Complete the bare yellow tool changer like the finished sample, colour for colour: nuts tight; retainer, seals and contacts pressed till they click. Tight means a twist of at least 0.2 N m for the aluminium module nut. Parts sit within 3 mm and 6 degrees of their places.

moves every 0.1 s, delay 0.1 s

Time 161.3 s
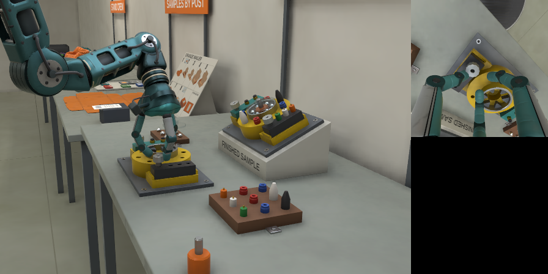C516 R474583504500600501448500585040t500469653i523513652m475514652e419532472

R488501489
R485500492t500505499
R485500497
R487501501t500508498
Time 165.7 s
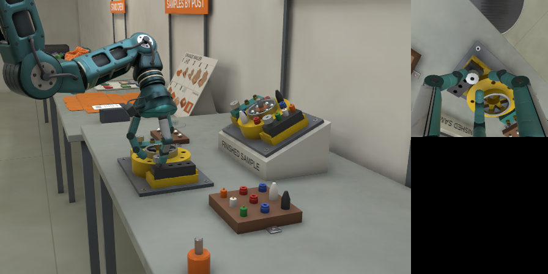C516 R471583501499600500448500585045t500465654i524514652m475515653e416533469

R489500499t500509498
R494500487t500510498
R499501478t500509498
R505501483t500502499
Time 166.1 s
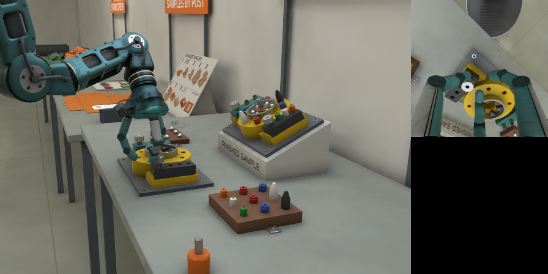C516 R467583496499600500448500585040t500474652i525515652m475515653e413533466

R509500494t500497501
R512499498t500495501
R513500497m504498499
R512501494
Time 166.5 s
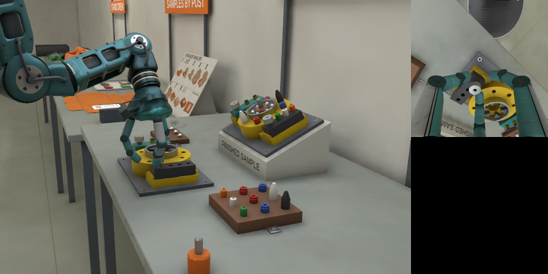C516 R470583494499600501447499585044t500472652i525515652m470517654e413534465

R510500490m506496498
R506500489m507496498
R506500492m508495497
R514500502
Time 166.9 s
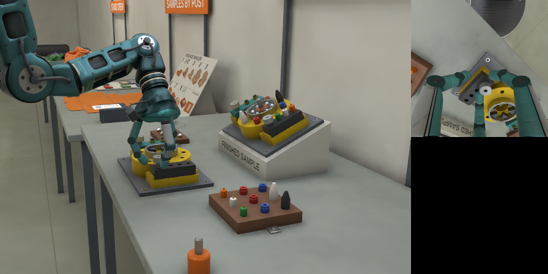C516 R474583491499600501448499585045t500471652i525515652m471517653e414533465

R521499511m508496497
R513499513m501499500
R501500511m497501501
R496500512m496502502
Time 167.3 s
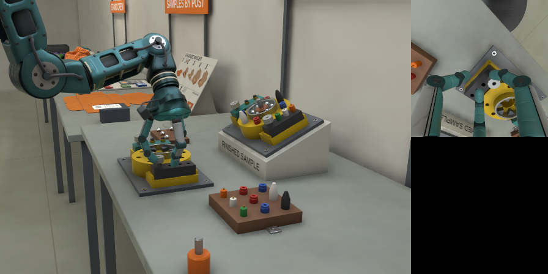C516 R479583493498600499448500585041t500471652i527516653m478513651e419532469

R497500514
R500500515i495497499
R504500515i493496498
R507500512i492495498
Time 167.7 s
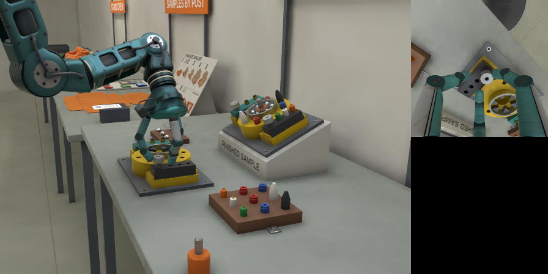C516 R477583498499600500448500585045t500471652i530518654m475514653e420532470

R504500510i491495498
R491499512i490494498
R480499512i491495498
R482500504i499500500
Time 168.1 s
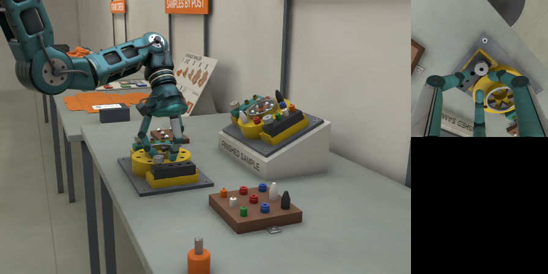C516 R476583504499600500448499585039t500471652i522513652m475514653e421531473

R491500495i503502501
R493501490
R490501489t500502500i503502501
R486501491i502501500
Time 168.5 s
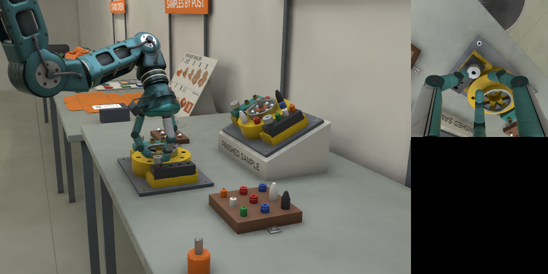C516 R473583503500600500448500585042t500467653i524514653m475514653e418532471

R485500495t500506499
R486500499
R489500499t500509498
R494501487t500509497
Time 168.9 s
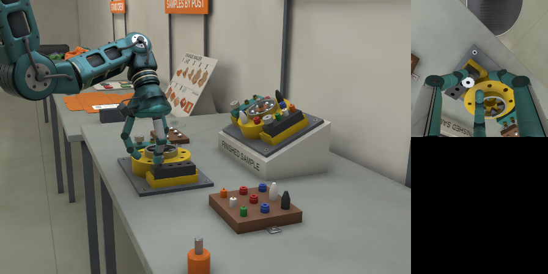C516 R468583500499600500448500586044t500467654i525515652m475514653e414533468

R500501477t500508497
R505501482t500501499
R508500494t500497501
R512500498
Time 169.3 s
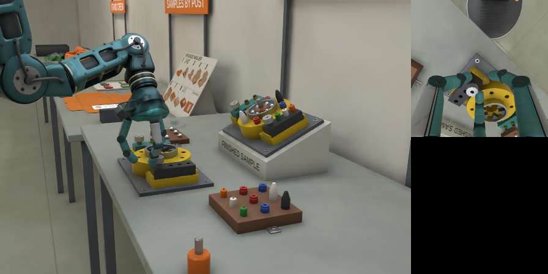C516 R467583494499600501448499585041t500474651i525515652m472516653e411534464

R513500496t500497501m504498499
R512500492m505497498
R510500490m507496498
R506500490m508495497
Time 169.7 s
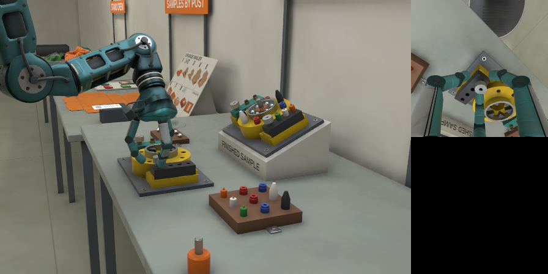C516 R472583493499600501448499585045t500471652i525515652m470518654e413534465

R505499492m509495497
R514499502m509495497
R521500512m509495498
R513501514m501499500
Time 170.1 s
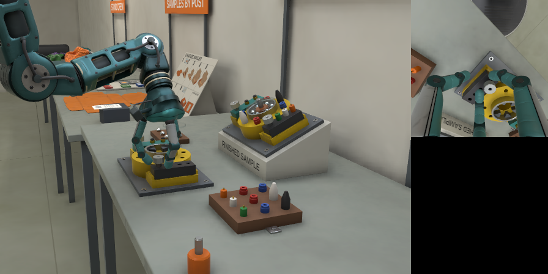C516 R477583492499600500448499586039t500471652i525515652m477513651e416533466

R500501511m497502501
R496500512
R497500514
R500500515i495497499m498501501
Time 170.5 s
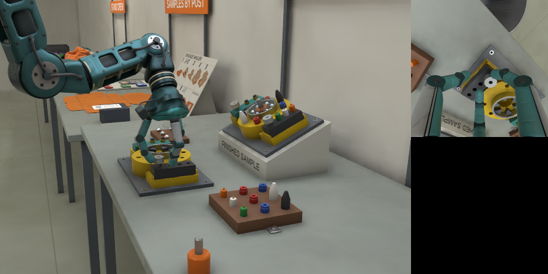C516 R478583495498600500448499585044t500471652i530517653m476514652e419532469

R504500514
R507499512i493496498
R507499509i491495498
hold
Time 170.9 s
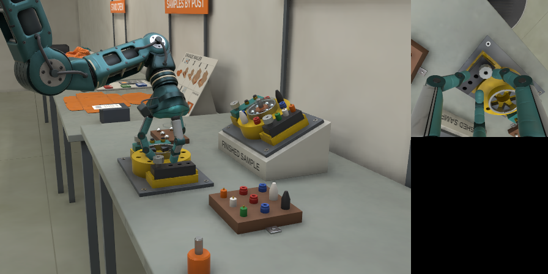C516 R479583501499600500448499585045t500471652i530517654m475515652e421531472

Ri490494497
R501500499
hold
R498500500
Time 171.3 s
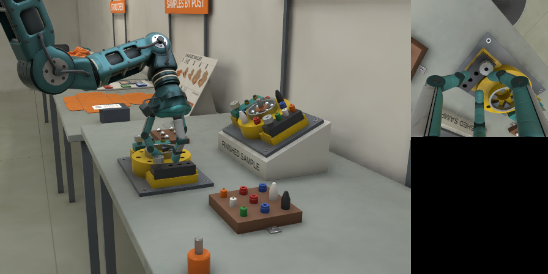C516 R479583502499600500448499586040t500471652i523513652m475515652e422531473

R487500506i498499499
R478499510
R482499504i503502501
R491500495i505503501
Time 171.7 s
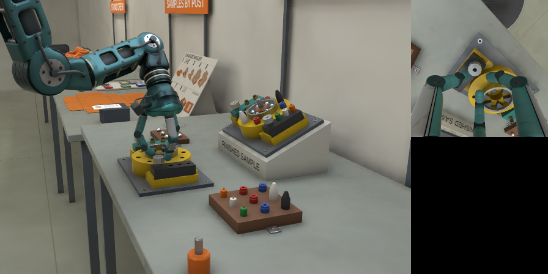C516 R474583504500600500448500586038t500470653i520512651m475515652e420532473

R492501490i505503502
R489501489i503502501
R486501491t500504499
R485500495t500507499
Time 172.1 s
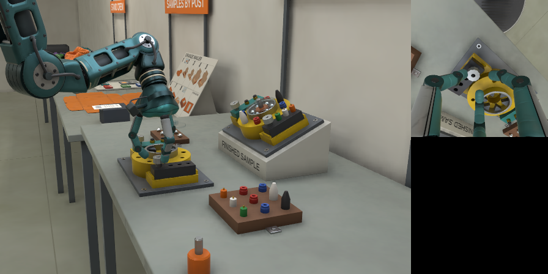C516 R472583501500600500448500585045t500465654i525515652m475515652e417532470

R486500499t500508498
R489501499t500509498
R494501487t500510497
R500500477
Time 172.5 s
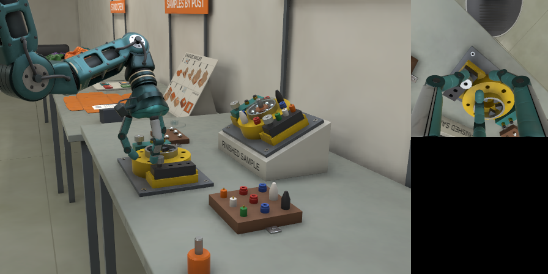C516 R467583499499600500448500585041t500471652i525515652m475515652e414533467

R505500482t500500501
R509500494t500496501
R512500498
R515500497
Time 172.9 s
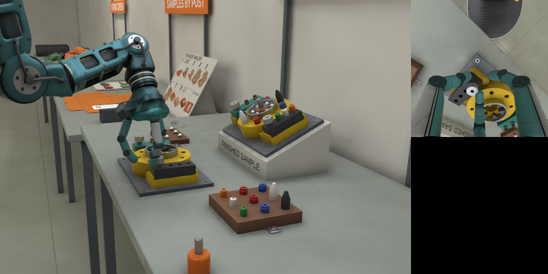C516 R468583494498600501447499585042t500473652i525515652m472516653e412534464

R516500493m504498499
R514500489
R507500489m507496498
R505500493m508495498
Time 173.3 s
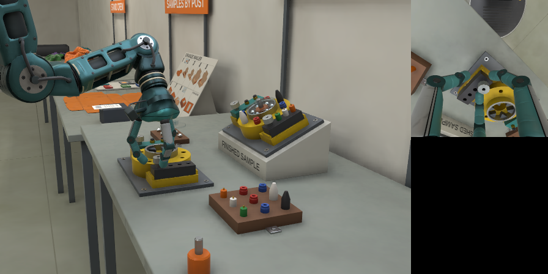C516 R474583492499600500448499585044t500471652i525515652m471517653e414533465

R513500503m507496498
R520500512m507496498
R513500513m501500499
R502501510m498501500
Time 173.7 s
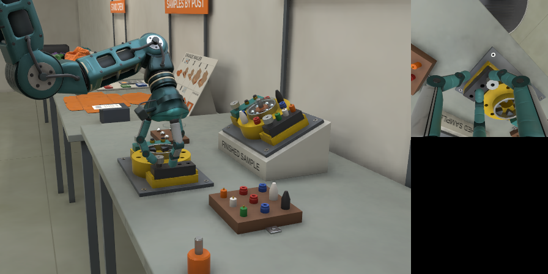C516 R479583493499600500448499586039t500471652i526515653m478513651e418533468

R497500511m496502501
R496500515i498499500
R499500519
R503500519i496498499
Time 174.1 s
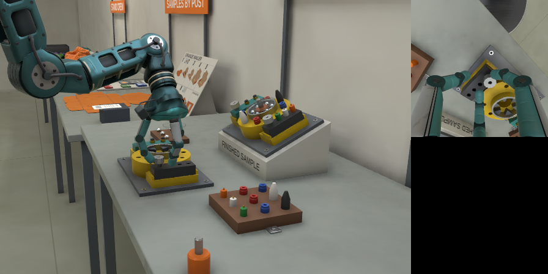C516 R478583496498600500448499585044t500471652i530517654m475514652e419532469

R506500514i493496498
R504500510i492495497
R491499510i492495498
R479499510i496498499
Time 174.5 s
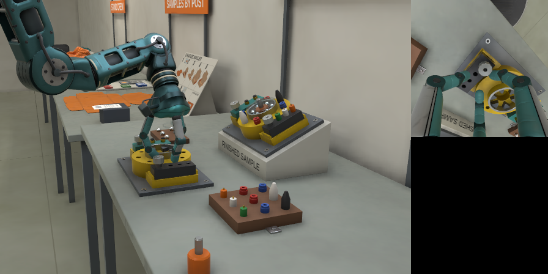C516 R478583502499600500448500585041t500471652i525514652m475515652e421531473

R481500504i501501500
R490500496i503502501
R492501491
R491501487t500502500
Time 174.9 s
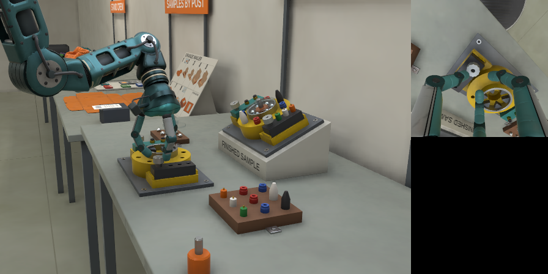C516 R474583504500600501447500585042t500469653i524514652m475515652e418532472

R494501481t500502500
R498500477499497502500
R501497487500481500500
R501498496500465499500
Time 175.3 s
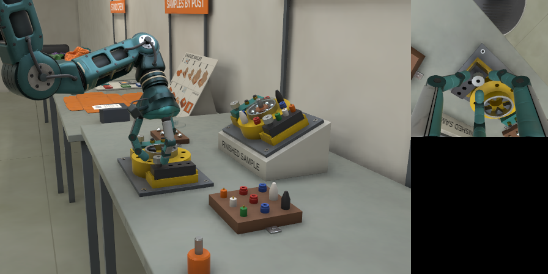C516 R473583497499600501442499582041t500471653i525515652m475515652e416533468

R502500501500458500500t500499500
R502501501500457500500
R501500500501457499500
R499499499501457499500
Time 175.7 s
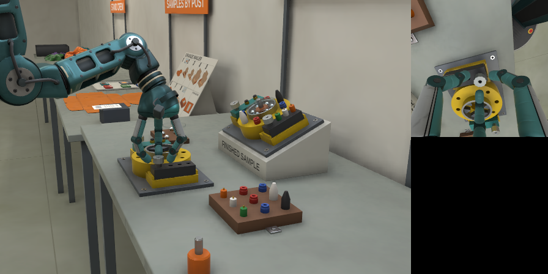C516 R474583497498600500405499533042t500470653i525515652m475515652e409534461

R499499499501457500500
R500500500501461500500
R501501500501477499500
R501501500500492499500t500504500i497498500m502499500
